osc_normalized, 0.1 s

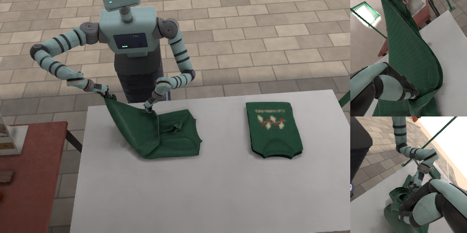R 467 -137 242, -1 0 -100, -7 100 0, 0, tips 11 28 104, 18 38 104, 3 39 104. L 486 83 88, 4 -5 -100, -55 83 -6, 0, tips 11 -38 105, 18 -37 104, 2 -39 106. Base. Camera 1229 226 1284, -50 0 -87, 7 100 -4

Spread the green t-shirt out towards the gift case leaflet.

[0.000, 0.000, 0.000, 0.000, 0.000, 0.000, 1.00, 0.000, 0.000, 0.000, 0.000, 0.000, 0.000, 0.000, 0.000, 0.000, 0.005, -0.003, 0.010, 0.000, 0.002, 0.006, 1.00, 0.000, 0.000, 0.000, 0.000, 0.000, 0.000, 0.000, 0.000, 0.000, 0.000, 0.000, 0.000]
